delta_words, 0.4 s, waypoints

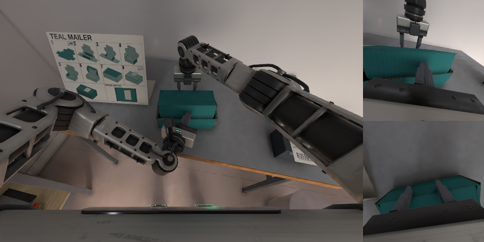R 26 441 478, 1 99 11, 100 -1 -1, 60. L 27 408 302, 36 17 92, 93 0 -36, 0. Base. Head 0 56. Camera 521, 0 83 56, 100 0 0

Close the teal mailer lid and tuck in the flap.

R left 1 near 1 tipaway 0 L down 6 away 1 tipaway 0 open 5 B500500500
